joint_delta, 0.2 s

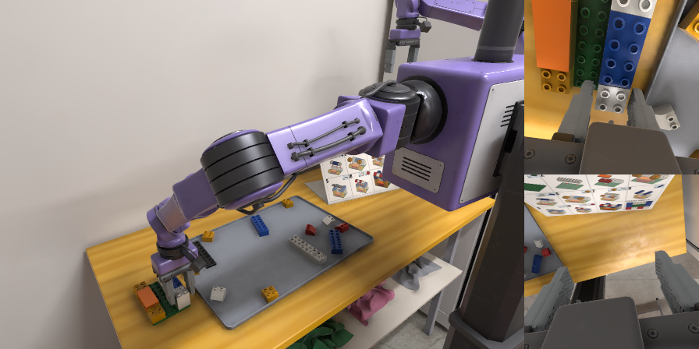R joints 127 54 75 93 65 131 172, 495 -278 474, 0 0 -100, 0 -100 0, 94. L joints 95 101 47 93 -77 -62 20, 297 596 44, 0 0 -100, 17 -98 0, 41. Torso joints 844. Base. Camera -330 700 640, 80 -42 -43, -47 -88 -2

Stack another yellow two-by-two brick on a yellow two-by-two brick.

L501506507506498490505500
